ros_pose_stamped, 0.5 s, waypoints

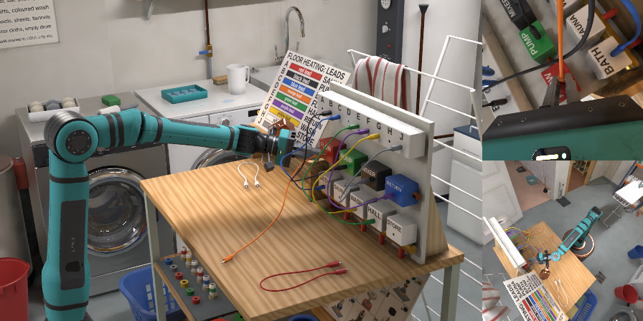R 838 -168 194, 72 -66 -20, 5 34 -94, 13. Camera -379 -1627 932, 50 78 -37, 83 -56 -4
pose: {position: {x: 0.8377, y: -0.1683, z: 0.1944}, orientation: {x: -0.205, y: 0.746, z: -0.538, w: 0.335}}
gripper: {position: 0.0127}

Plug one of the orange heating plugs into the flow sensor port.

pose: {position: {x: 0.8488, y: -0.1690, z: 0.1931}, orientation: {x: -0.205, y: 0.745, z: -0.538, w: 0.337}}
gripper: {position: 0.0000}
